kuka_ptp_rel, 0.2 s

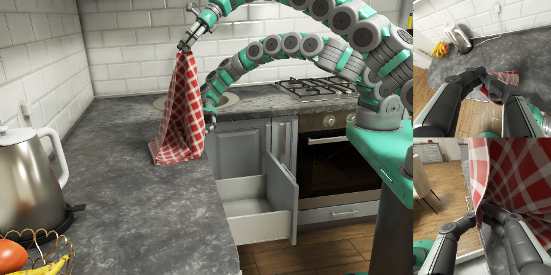R joints -15 21 22 13 44 29 -34, 743 -48 909, 5 93 -37, 100 -4 4, 0, tips 0 -9 147, 12 6 148, -12 6 148. L joints -46 16 5 6 125 -30 -53, 781 -11 1225, 61 48 -63, 32 -88 -36, 0, tips 0 4 146, 12 -1 147, -12 -7 149. Camera 598 1085 1324, 11 -93 -36, -99 -9 -6

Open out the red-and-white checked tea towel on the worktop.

R: PTP_REL {A1 0.64, A2 -2.29, A3 0.98, A4 1.62, A5 -2.67, A6 -2.34, A7 -3.91}
L: PTP_REL {A1 0.87, A2 -2.40, A3 0.48, A4 2.79, A5 -1.57, A6 1.83, A7 0.78}
